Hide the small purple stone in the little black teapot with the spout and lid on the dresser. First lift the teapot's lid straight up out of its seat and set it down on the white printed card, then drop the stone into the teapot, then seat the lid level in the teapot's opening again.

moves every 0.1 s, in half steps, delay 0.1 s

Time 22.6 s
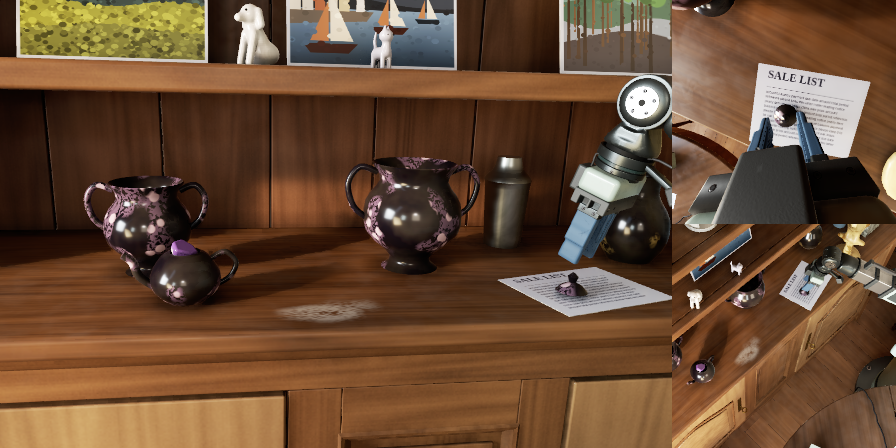C514 R585560447479595523574500568036e612516417

hold
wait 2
R486484499502498502464
R468468496504498504500
R436468494504498506500
R410478493506496506500
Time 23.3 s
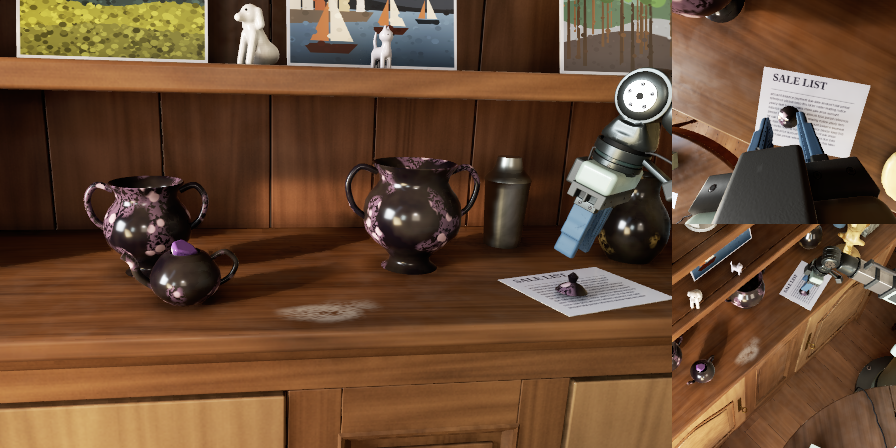C514 R582557446478595524573500568036e610513416

R394486492508494508500
R388490490508494508500
R390492492508496508500
R388494492507496510500
R390494490507494510500
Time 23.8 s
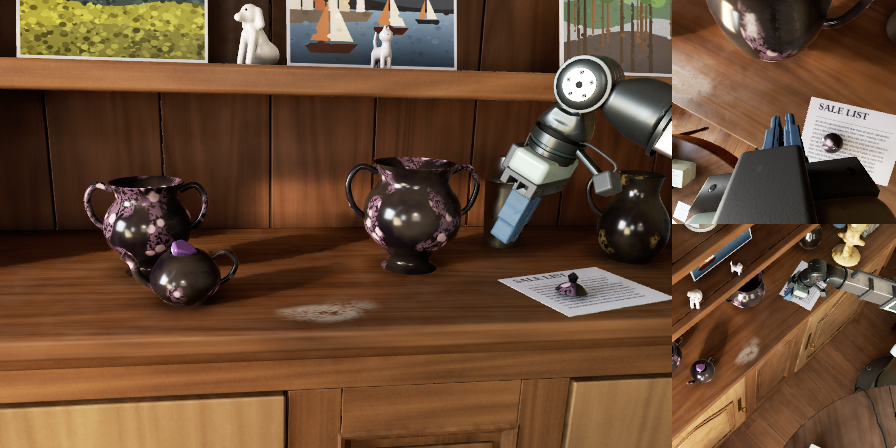C514 R554553444471591528570501571003e589510413

R387492488507494510500
R390492490507494510500
R388492490507494510500
R387492488507494510500
R389492486508494508500
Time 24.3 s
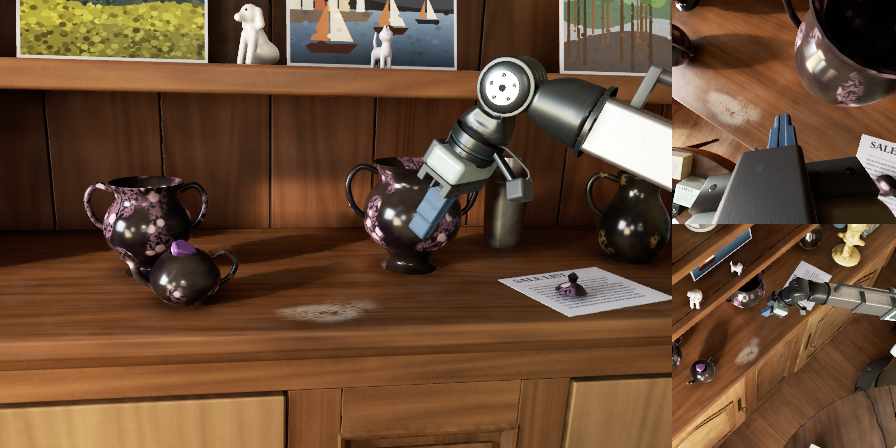C514 R524551441461586533566502575000e566511410

R389492488508496508500
R386490490509494511500
R386490490509494511500
R388490490507494510500
R390492490507494510500
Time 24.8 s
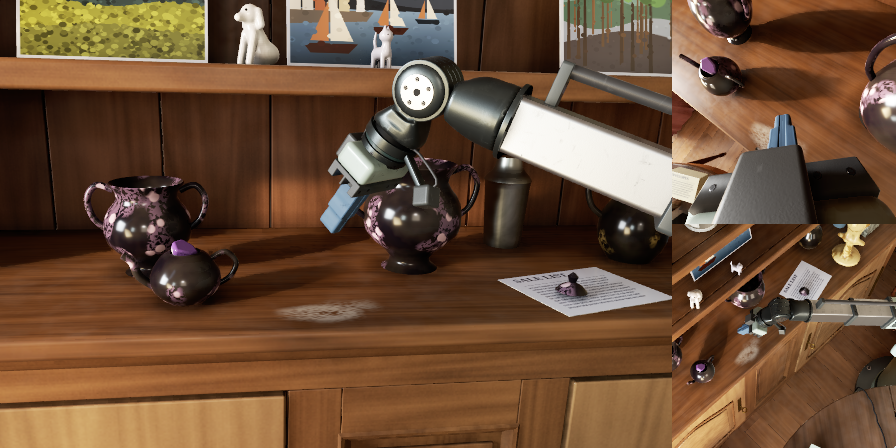C514 R493549438452580537563501578000e542511406

R390492490507494510500
R390492488508496508500
R388492490508496508500
R400498490506496508500
R414502493506496506500
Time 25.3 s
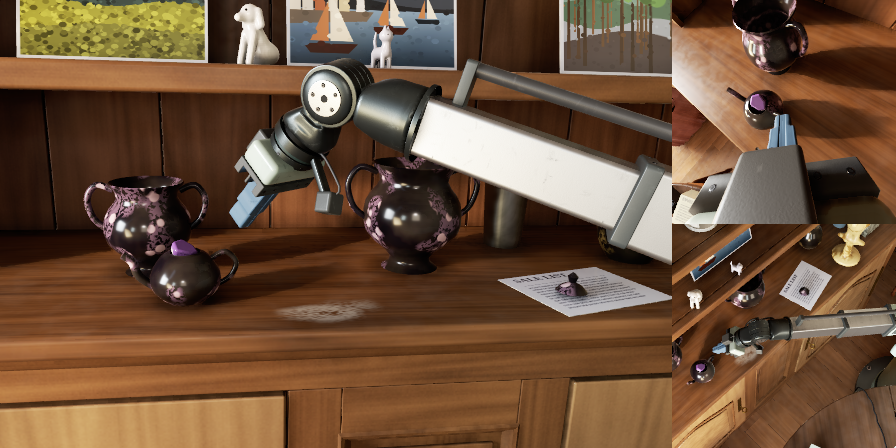C514 R464547435444573540559501581000e518512403

R440506495506496506500
R460510494504496506500
R482510497
R492510500
hold
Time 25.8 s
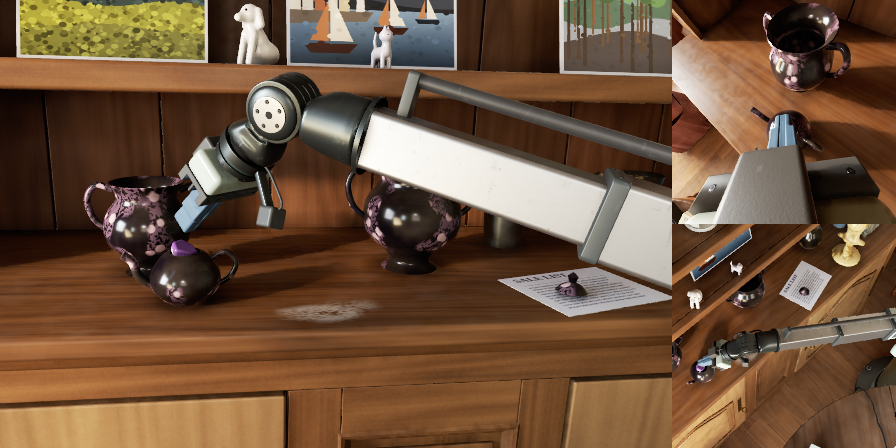C514 R449549433440568541556500583000e506515401

hold
hold
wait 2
R500504500
R500508500
R500510500
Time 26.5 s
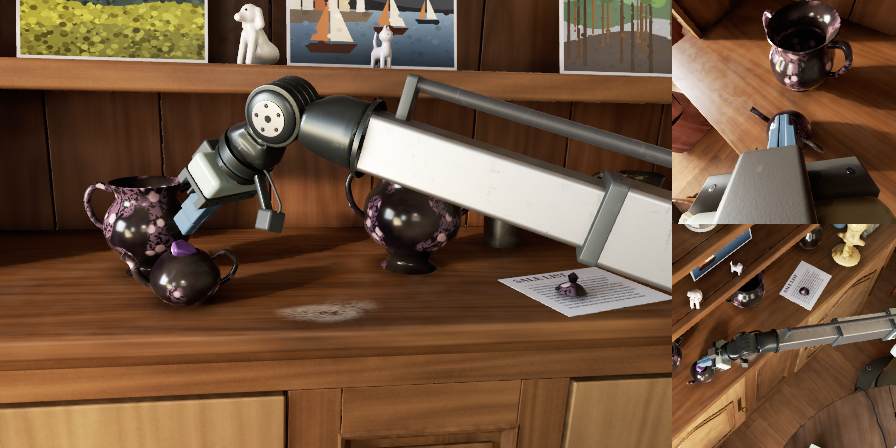C514 R449550433440568541556501583000e506516401

R500510502
R500510502
R500510500
R500510500
R500510500
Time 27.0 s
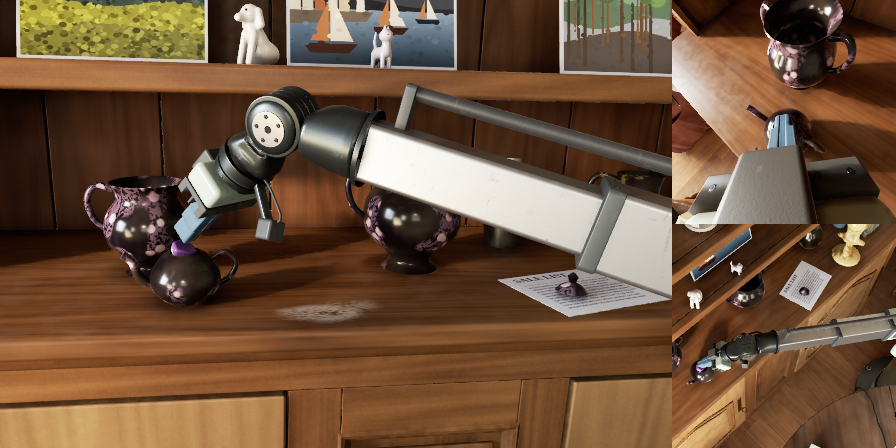C514 R449552434440568541556501583000e506519402

R500512500
R500512500
R500512500
R500510500
R500510500
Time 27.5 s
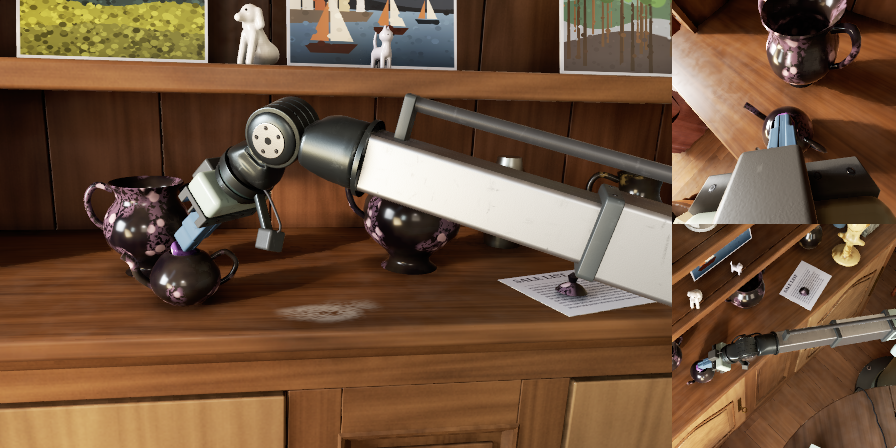C514 R448555434439568541556501583000e506521401

R500510500
R500510500
hold
hold
hold
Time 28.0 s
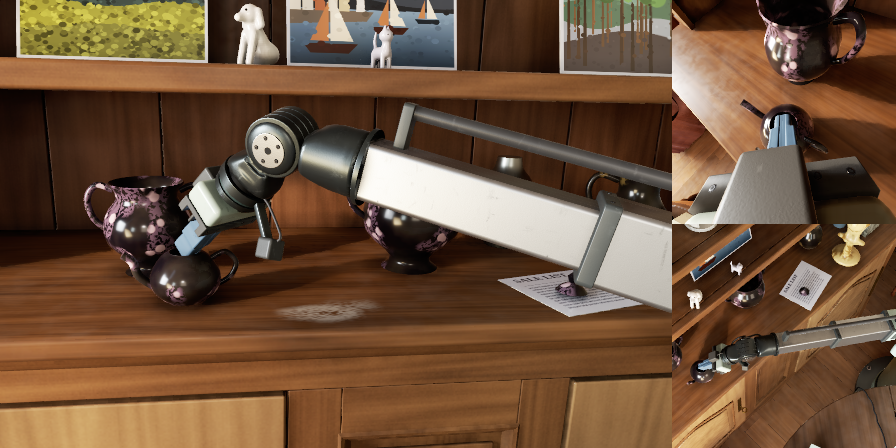C514 R448558434440568541556501583000e506524401

hold
hold
R500480500
R504462502500500500536
R524456503498502498500
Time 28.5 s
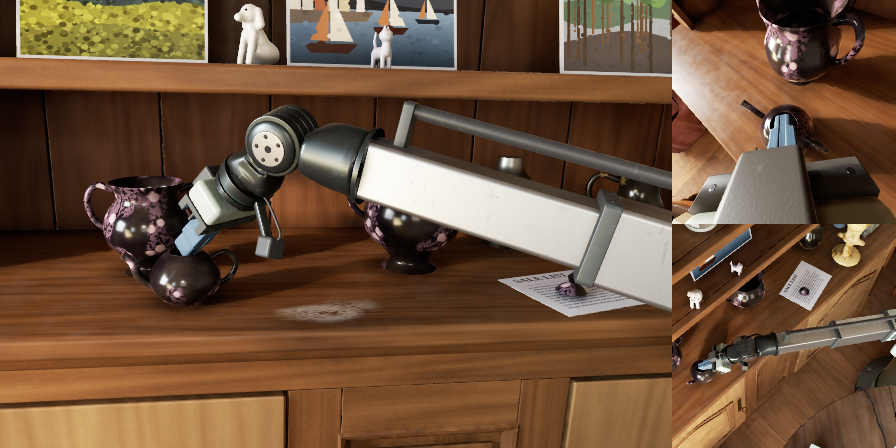C514 R448556434439568541556501583000e506522401

R548462505496504496500
R576474506494504494500
R596494509494504492500
R606506510494504492500
R610510510492504492500
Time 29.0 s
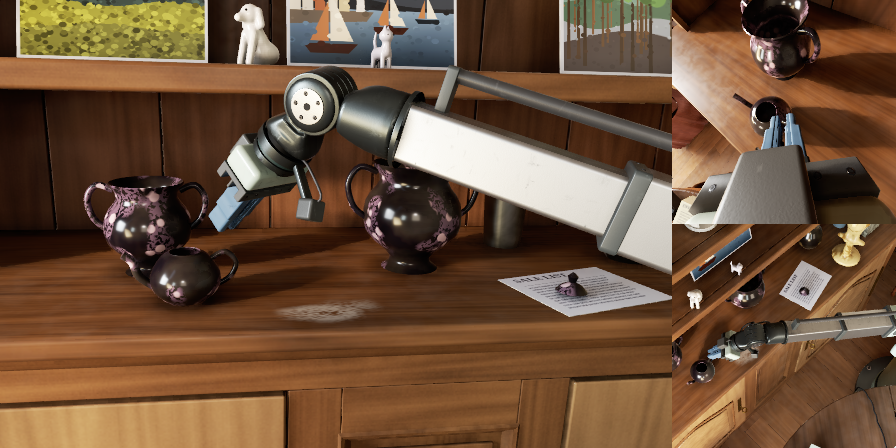C514 R464548435444572540559501581014e518513403

R610512510492504492500
R608512512493506490500
R611512512493506490500
R610512510492506492500
R612512510492506492500
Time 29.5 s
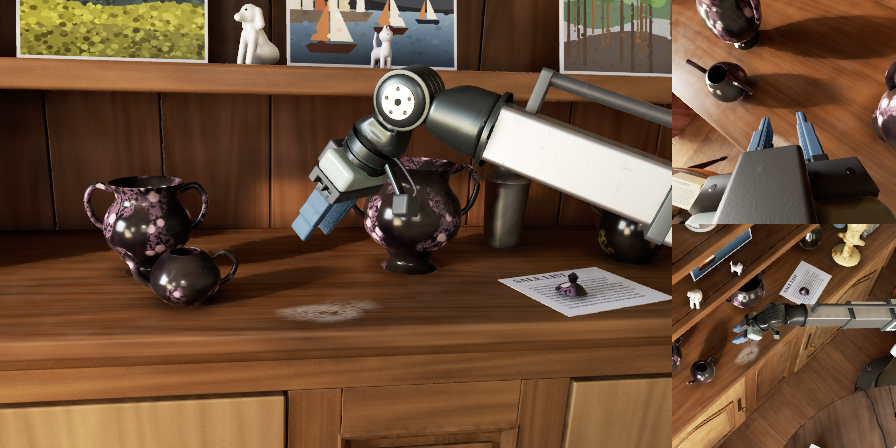C514 R493551438452579537562501578036e542513406

R610512510491506489500
R606512512493504490500
R611510512492504492500
R610512510492506492500
R610512510493506490500
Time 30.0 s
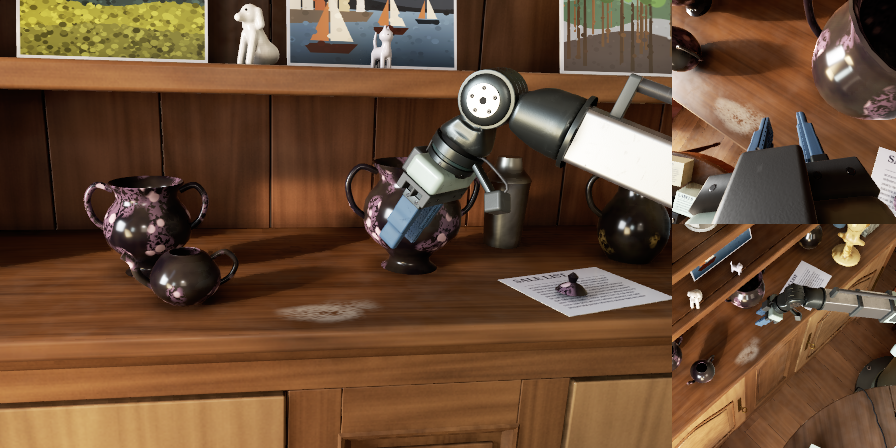C514 R523554441460585533566502575036e566514410

R606512510493506490500
R608512510492506492500
R612512510492506492500
R608510508493504490500
R612510510491504489500
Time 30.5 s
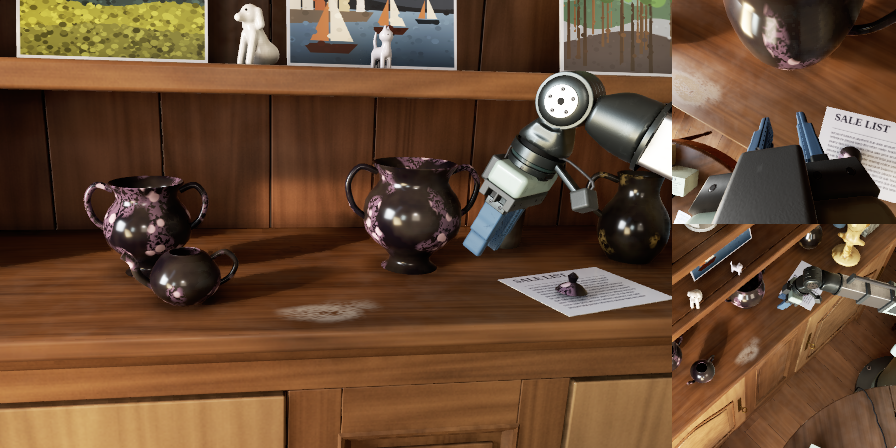C514 R552557444468590529570502571036e589515413

R608512510493506490500
R596512509494506492500
R580510506494504492500
R560506505494502494500
R538504502496502496500
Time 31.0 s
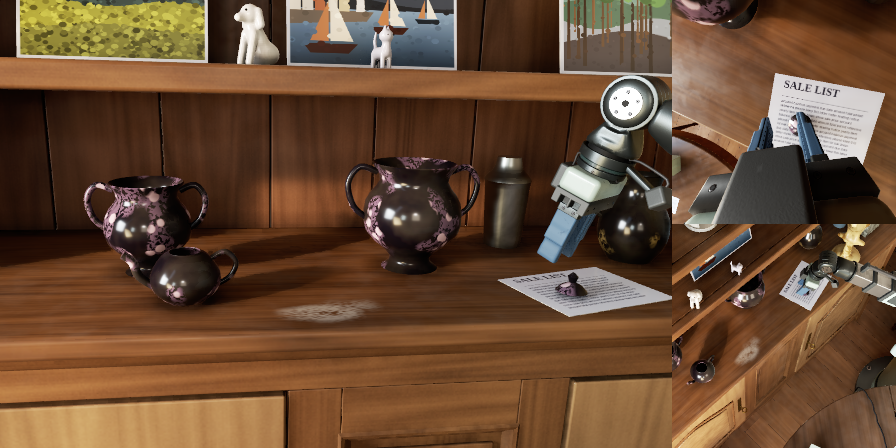C514 R579560446477594524573501569036e608516416

R522502501
R514502501
hold
hold
R500500500
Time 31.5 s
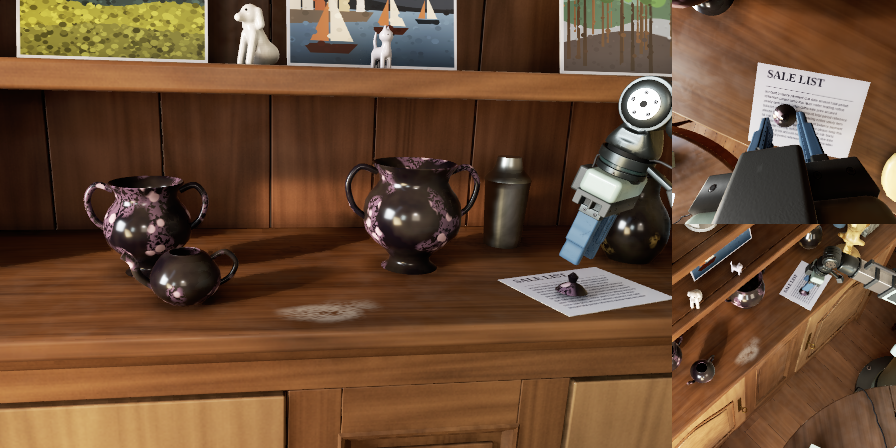C514 R585561447479595523573500568036e613516417

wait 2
R500514500
R500526498
R500530498
R500528498
R500524498
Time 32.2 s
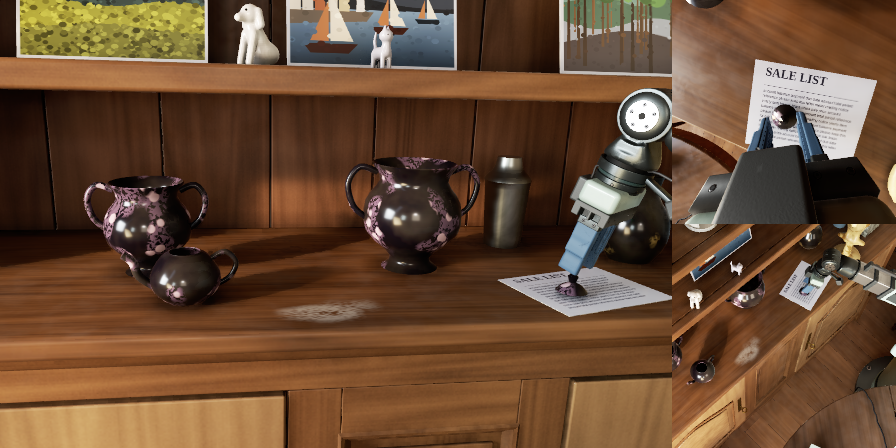C514 R585565447479595523573500568036e613520417

R500520498
R500512500
hold
hold
R500498500500500500472
hold
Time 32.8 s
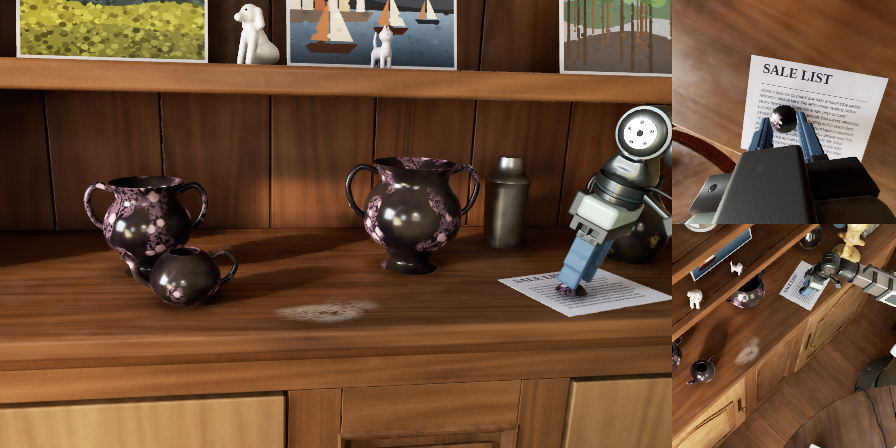C514 R585570446479595523573500568036e613524416

R500500500
hold
hold
hold
hold
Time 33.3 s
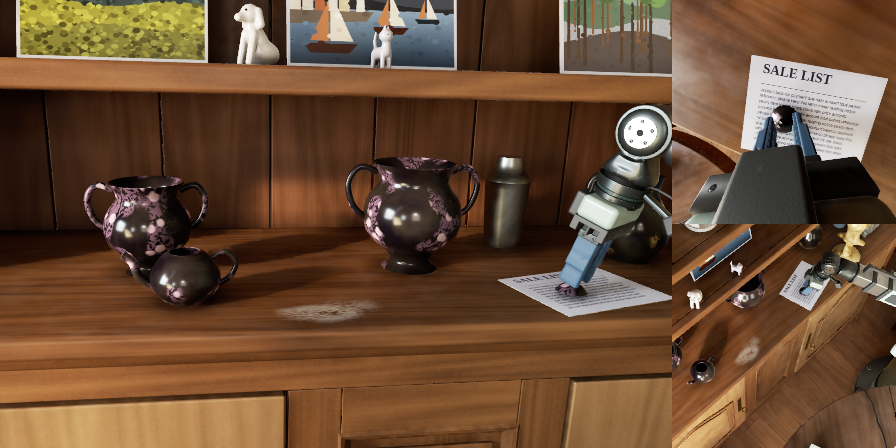C514 R585569446479595523573500568021e613523416

hold
hold
R500500500500500500494
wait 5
R498478500
R492456500
R472438496
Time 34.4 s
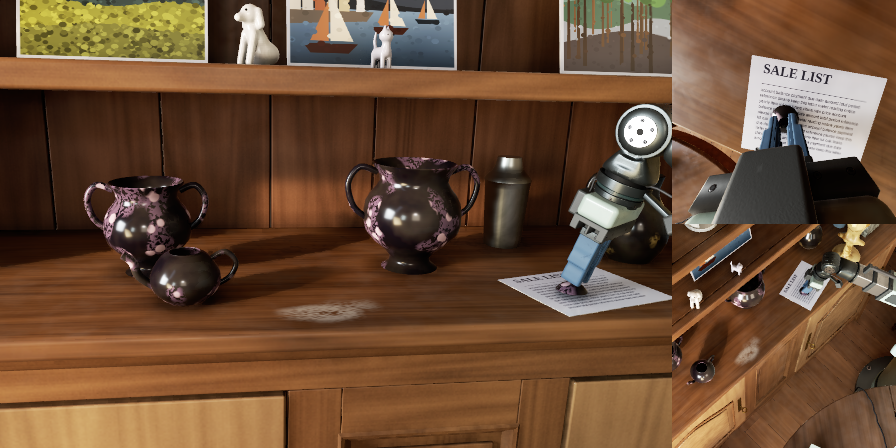C514 R585568446479595523573500568014e613522416

R450434495
R422446494
R402466493500498500500
R392482490
R392490490500498500500
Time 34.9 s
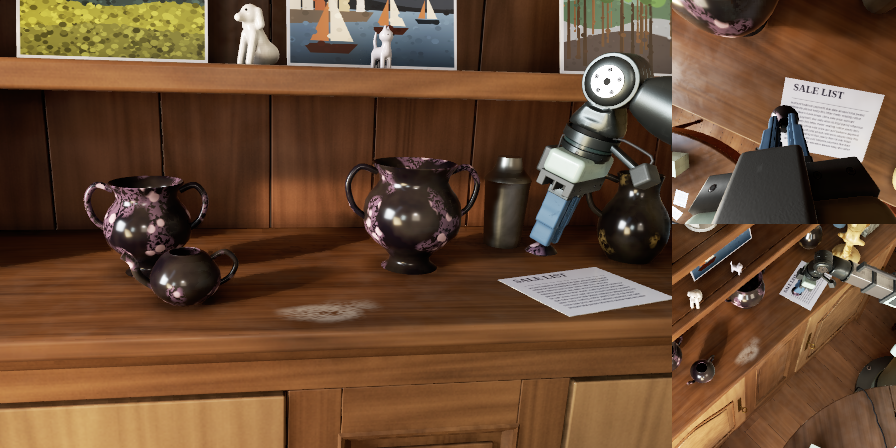C514 R569554445479595523573500568014e598509416

R390492490
R388492492500498502500
R394492490500496502500
R394492488
R394492488500498500500
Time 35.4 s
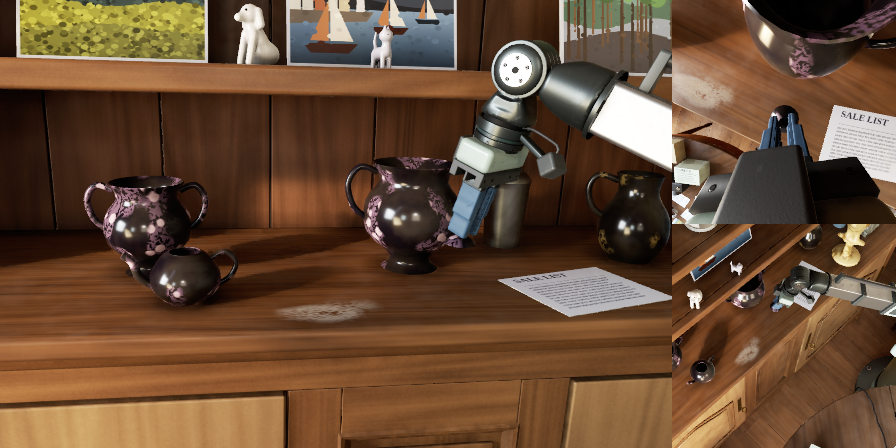C514 R539551442478595522572500570014e571506416

R390492490
R390492490500498500500
R390492490
R390492492500498502500
R390494492500496502500
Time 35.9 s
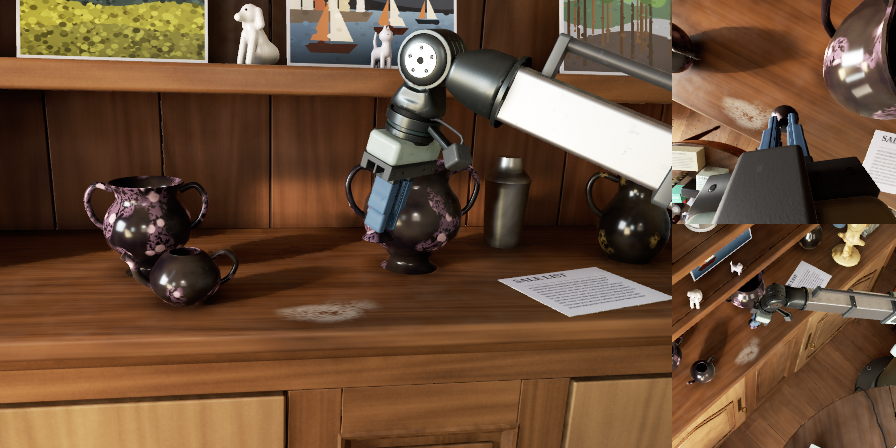C514 R511549439479595522571499571014e543503415

R390494490
R388492490500498500500
R392492490
R392492490500498500500
R390492490
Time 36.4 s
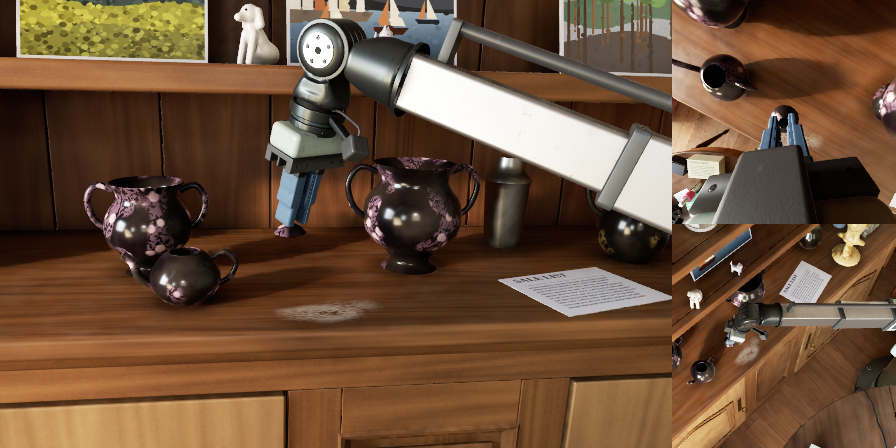C514 R481547436478595522569500572014e515501414

R392494490500498502500
R402500491
R418502491500498500500
R442506495500498500500
R464510496
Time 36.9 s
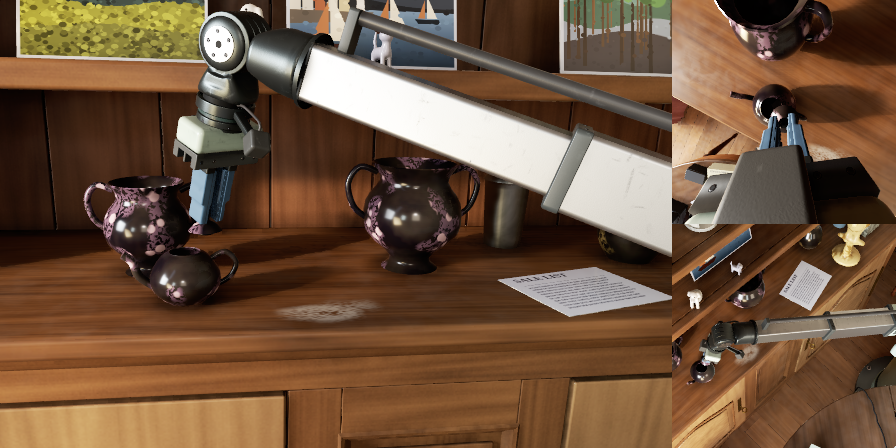C514 R454547434478595521568500573014e489499413

R482510497
R492508500
hold
hold
hold
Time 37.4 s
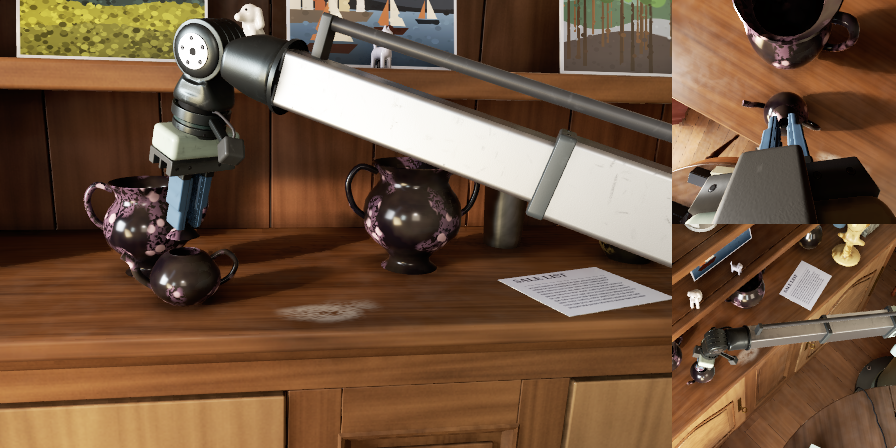C514 R449549433477595521568500574014e484501412

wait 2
R502510498
R502520496
R502522496
R502518498
R500516500
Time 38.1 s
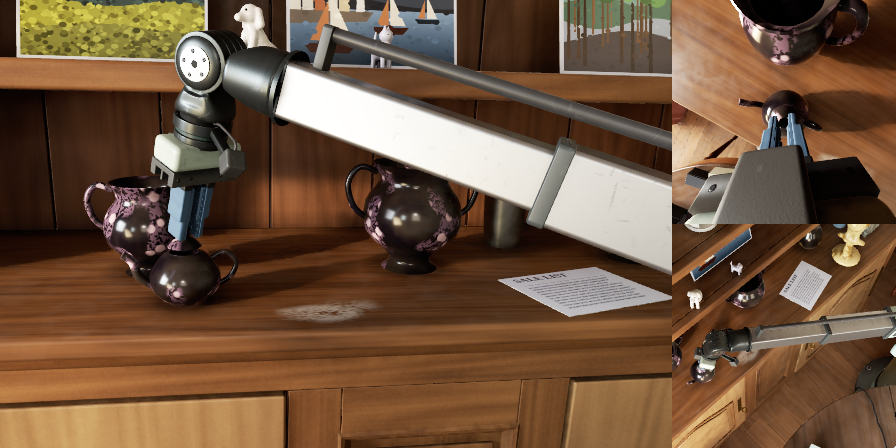C514 R449552433477595521568500574014e485504412

R500512500
R500506500
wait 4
R500500500
hold
hold
hold
R500500500500500500516
hold
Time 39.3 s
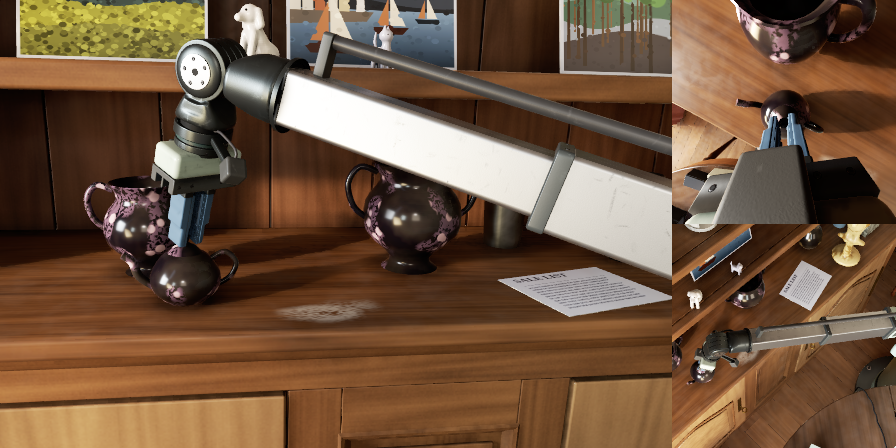C514 R449554433477595521568500574014e485506412

hold
hold
hold
hold
R500494500
R500480500
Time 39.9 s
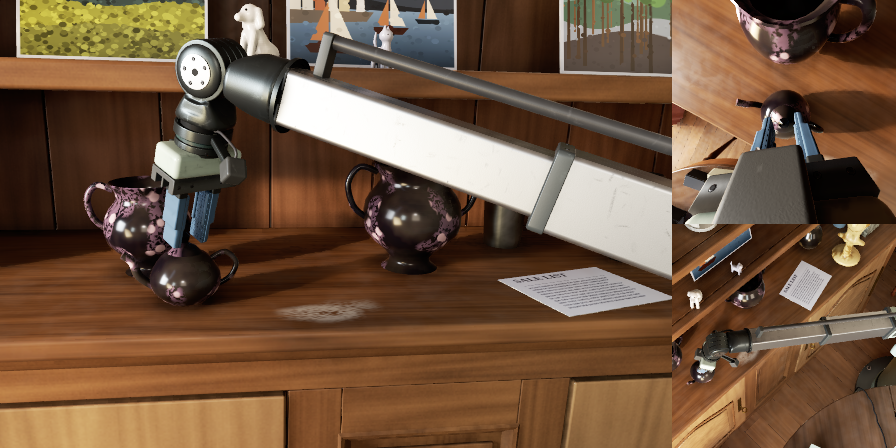C514 R449554433477595521568500574030e485506412

R504466496500500500540
R519456483500500500540
R536454466500500500540
R553458451500500500540
R561464445500500500540
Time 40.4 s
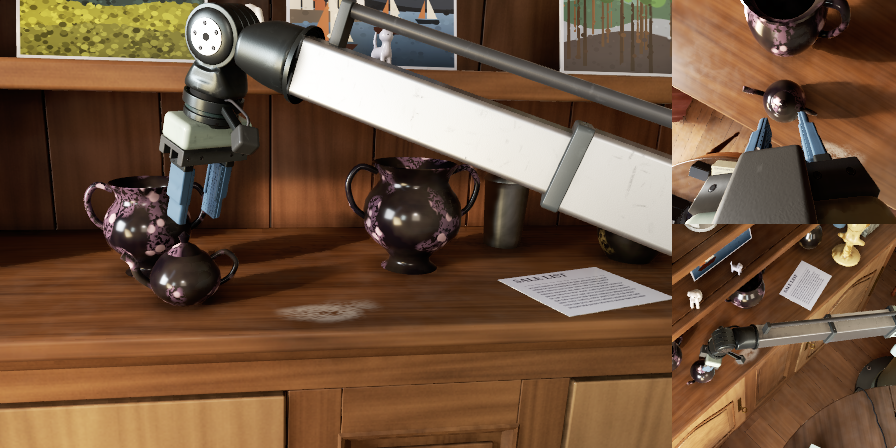C514 R454544428477595521568500574045e489498408

R557474451500500500540
R542480462500500500536
R528488473
R519492481
R511494489
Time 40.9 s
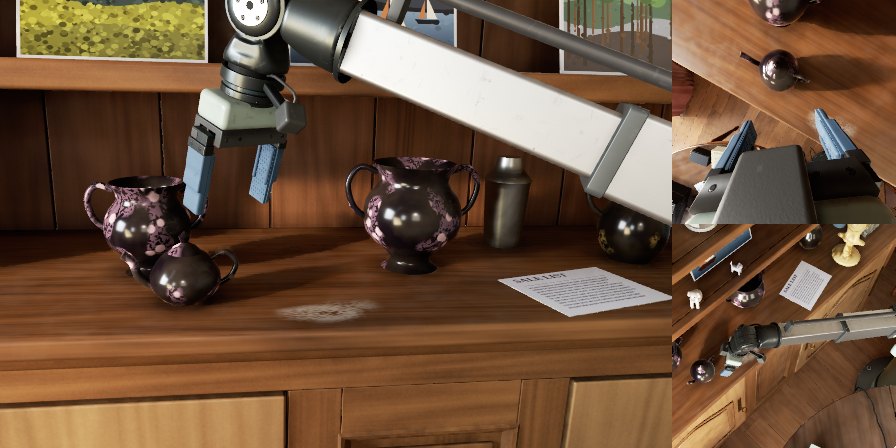C514 R466538417477595521568500574090e502492398

R506496494
hold
R502500500
hold
hold
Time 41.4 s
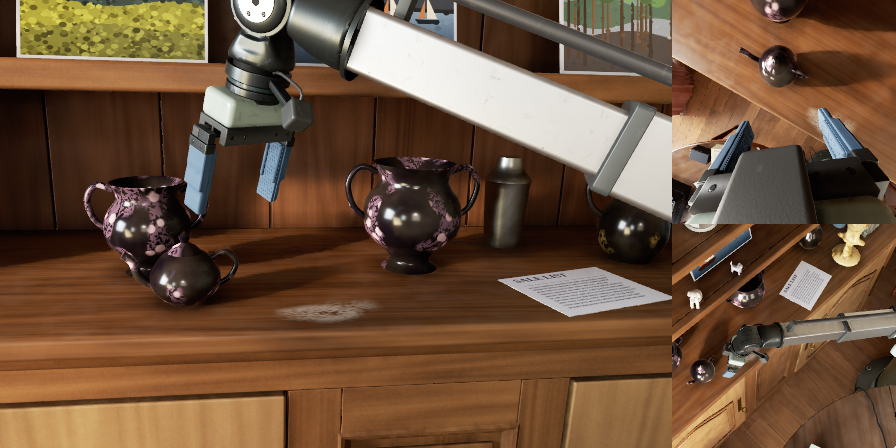C514 R468537416477595521568500574094e503491396

hold
hold
hold
hold
hold
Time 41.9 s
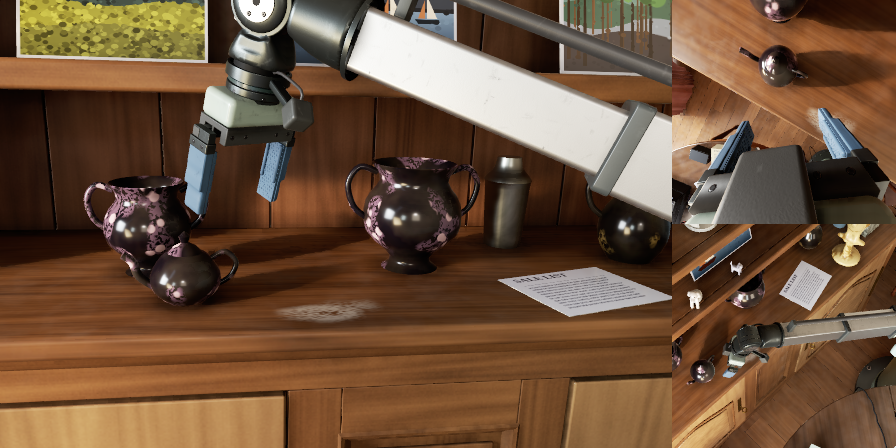C514 R468537416477595521568500574094e503491396

done
